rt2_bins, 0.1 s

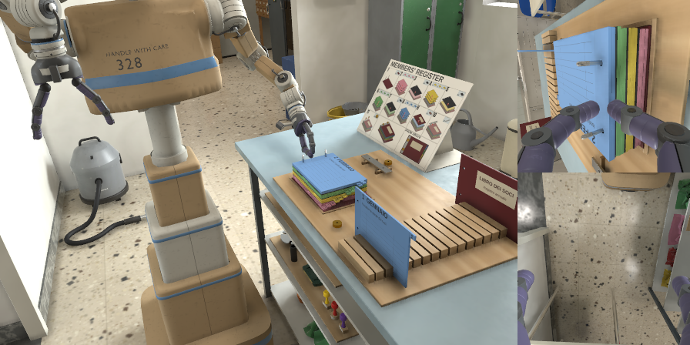R 469 -217 394, 0 0 -100, 0 100 0, 126, tips 0 -74 146, 0 74 147. L 253 433 82, 84 -11 -54, -54 -2 -84, 7, tips 0 11 146, 0 -12 147. Base. Camera 1410 -108 679, -85 26 -46, 34 93 -10

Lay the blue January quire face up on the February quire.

0 128 128 128 128 128 128 0 128 128 128 128 128 128 127 128 131 128 128 128 241 128 128 128 128 128 128 128 128 128
